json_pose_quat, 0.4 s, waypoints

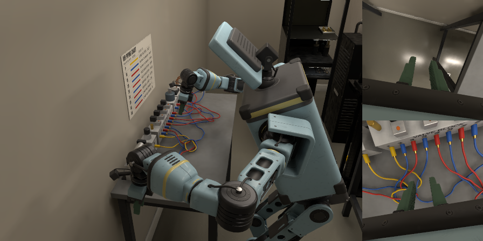R 530 -303 165, 23 1 -97, 2 -100 0, 28. L 496 449 187, 17 0 -98, 1 -100 0, 28. Base. Camera 158 1127 916, 22 -85 -48, -97 -23 -4
{"right": {"position": [0.530, -0.303, 0.165], "rotation": [0.002, -0.993, -0.007, -0.115], "gripper": 0.028}, "left": {"position": [0.496, 0.449, 0.187], "rotation": [0.002, 0.996, 0.006, 0.087], "gripper": 0.028}, "base": [0.000, 0.000, 0.000]}

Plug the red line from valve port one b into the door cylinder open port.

{"right": {"position": [0.514, -0.406, 0.184], "rotation": [-0.001, -0.996, -0.008, -0.092]}}
